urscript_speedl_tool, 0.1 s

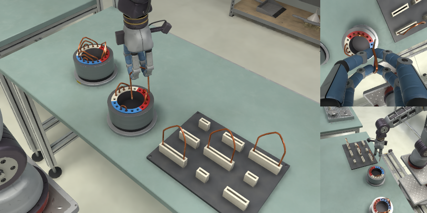R -54 543 682, 1 100 0, 36 0 -93, 0, tips 19 -7 146, 18 7 146, -18 7 146, -18 -7 146. Base. Camera 1636, 1 71 71, 100 -1 0

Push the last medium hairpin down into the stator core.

speedl(in_tool([-0.072, -0.046, 0.004, 0.00, -0.02, 0.73]), a=5)
rq_move(254)
set_thumb([0.000, 0.000, 0.000])
set_index([0.000, 0.000, 0.000])
set_middle([0.000, 0.000, 0.000])
set_ring([0.000, 0.000, 0.000])
set_base([0.000, 0.000, 0.00])
